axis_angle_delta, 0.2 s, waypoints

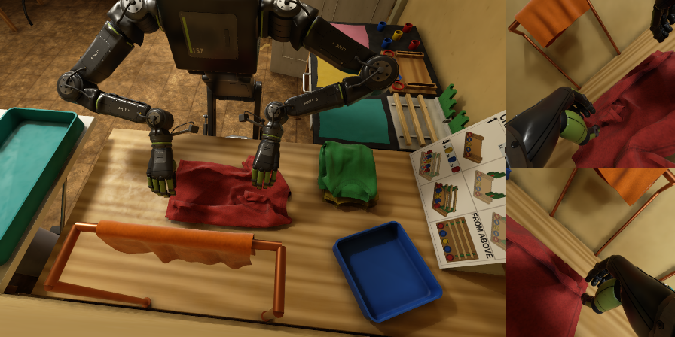R 477 -97 73, 32 5 -94, 93 15 33, 22, tips 15 28 124, 21 65 125, 4 65 125, -13 66 122, -28 68 110. L 424 178 81, 32 -5 -95, -93 15 -33, 22, tips 15 -28 124, 21 -65 125, 4 -66 125, -13 -66 121, -27 -68 109. Base. Camera 820 196 812, -51 -5 -86, -9 100 0

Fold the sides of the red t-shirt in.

right position: 0.0 0.0 0.7; rotation: -0.07 0.99 -0.13 0.6; gripper: 2.2; thumb: 0.0 0.0 0.0; middle: 0.0 0.0 0.0; ring: 0.0 0.0 0.0; little: 0.0 0.0 0.0
left position: 0.0 0.0 0.6; rotation: 0.47 0.88 -0.03 0.8; gripper: 2.2; thumb: 0.0 0.1 0.0; middle: 0.0 -0.1 0.0; little: 0.0 0.0 0.0
base: 0.0 0.0 0.0
